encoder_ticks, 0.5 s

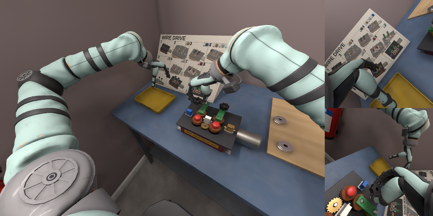R joints 98 19 -46 80 112 -94 20, 492 143 140, 0 0 -100, 8 100 0, 22, tips 12 20 104, 20 55 105, 5 55 105. L joints 83 96 -56 107 111 -72 44, 554 344 142, 0 0 -100, -97 22 0, 81, tips 13 10 103, 20 -89 104, 5 -90 105. Torso joints 159. Base. Camera 192 52 413, 54 47 -70, 55 -83 -13
3160,2260,1525,2958,3319,976,2278,22,12,20,104,20,55,105,5,55,105,2991,3139,1416,3264,3310,1225,2545,81,13,10,103,20,-89,104,5,-90,105,159,0,0,2048

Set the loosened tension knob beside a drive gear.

3136,2227,1475,3066,3248,1023,2371,8,13,39,98,19,45,102,5,46,101,2991,3138,1416,3264,3310,1224,2546,81,13,10,103,20,-89,104,5,-90,105,159,0,0,2048
